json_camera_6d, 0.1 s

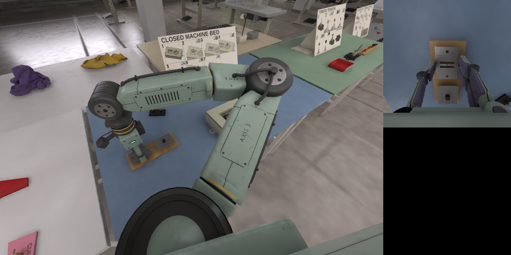R -194 92 516, 0 63 77, -56 -64 52, 50. Base. Head -13 51. Camera 492, 0 -63 -77
{"arm": {"position": [-0.194, 0.092, 0.516], "rotation": [-0.826, 0.437, -0.356, -0.564, -0.639, 0.524], "gripper": 0.050}, "base": [0.000, 0.000, 0.000], "head": [-0.235, 0.884]}

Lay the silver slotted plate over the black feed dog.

{"arm": {"position": [-0.193, 0.080, 0.503], "rotation": [-0.826, 0.437, -0.356, -0.564, -0.639, 0.523], "gripper": 0.039}, "base": [0.000, 0.000, 0.000], "head": [-0.233, 0.884]}
